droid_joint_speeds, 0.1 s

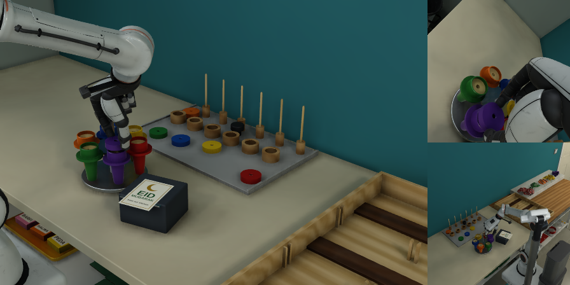R joints 13 -13 125 20 79 -134, 455 54 144, 16 -1 -99, 19 98 2, 27, tips 20 33 176, 21 100 177, 9 64 89, -15 61 79, -31 60 73. Torso joints 426. Base. Camera -351 -1011 779, 66 61 -44, 68 -73 0

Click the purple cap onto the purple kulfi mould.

[-0.01, 0.07, 0.08, 0.10, -0.14, -0.05, 0.91, 0.000, 0.000, 0.000, 0.000, 0.000, 0.000, 0.000, 0.000, 0.000, 0.000, 0.000, 0.000, 0.000, 0.000, 0.000, 0.000, 0.000, 0.000, 0.00]
